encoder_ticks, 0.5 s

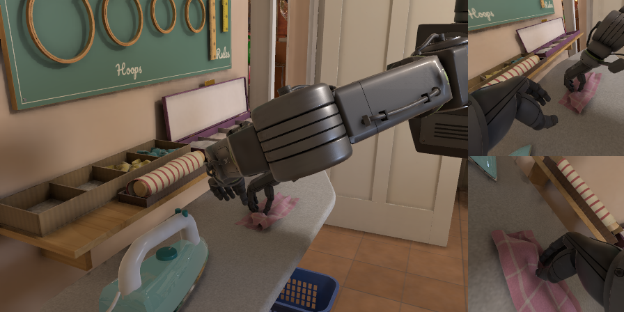R joints 55 24 -90 100 21 -63 67, 479 14 893, 1 0 -100, 93 38 1, 12, tips 12 24 105, 18 49 106, 4 49 105, -11 48 103, -24 50 92. L joints 73 70 -99 114 96 -21 5, 449 176 1002, -13 -42 -90, -84 52 -13, 28, tips 13 -19 105, 18 -60 105, 3 -60 105, -11 -61 102, -24 -62 92. Torso joints 835. Base. Camera 37 911 1366, 48 -82 -30, -87 -50 0
2674,2323,1019,3182,2284,1332,2814,12,12,24,105,18,49,106,4,49,105,-11,48,103,-24,50,92,2878,2849,917,3349,3145,1805,2106,28,13,-19,105,18,-60,105,3,-60,105,-11,-61,102,-24,-62,92,835,0,0,2048

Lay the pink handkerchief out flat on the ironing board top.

2675,2318,1021,3172,2285,1336,2811,0,13,31,104,18,38,104,4,40,105,-11,38,102,-24,40,92,2878,2848,917,3348,3147,1805,2104,28,13,-19,104,18,-60,105,3,-61,105,-11,-61,102,-24,-63,92,835,0,0,2048
